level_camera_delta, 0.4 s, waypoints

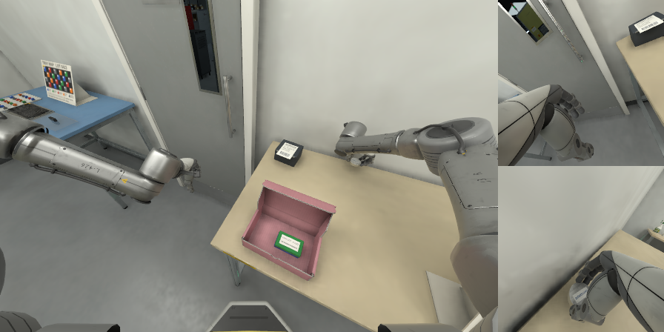R 549 585 626, 4 97 23, 99 -1 -15, 44, tips 14 20 134, 25 78 135, 7 83 136, -11 76 131. L -217 515 422, 0 100 0, 0 0 -100, 59, tips 12 -13 134, 25 -89 136, 7 -89 135, -12 -89 132. Base. Head 0 45. Camera 637, 0 71 70, 100 0 0

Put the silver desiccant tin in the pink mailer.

R496489493500500501485t500522495i499491498m500490498r500497500 L500500500500500500499t500500500i500500500m500500500r500500500 B500500500
